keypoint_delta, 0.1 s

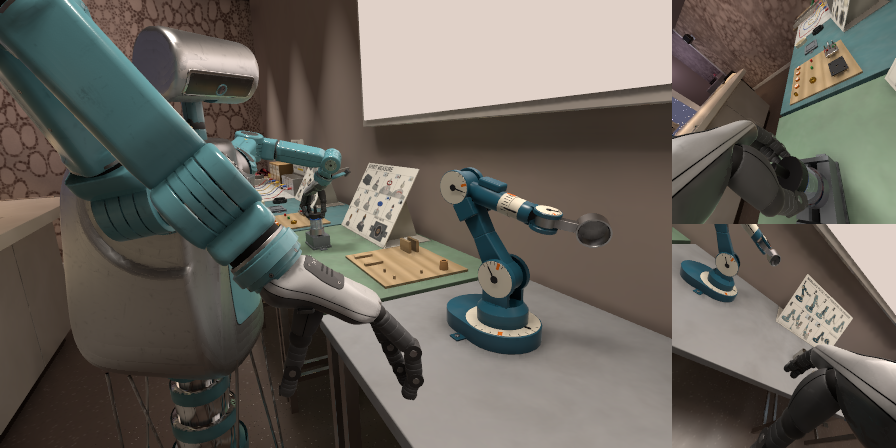R -7 241 341, 0 100 0, 100 0 -2, 96, tips 15 -12 123, 21 106 124, 4 106 125. L -97 294 1424, 0 100 0, 80 0 -60, 46, tips 15 -15 125, 21 -76 126, 4 -75 126. Base. Camera 1264, -2 23 97, 100 7 0

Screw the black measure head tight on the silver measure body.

L500501499486500508513500492t500491498i499506499m500503499 B500500500
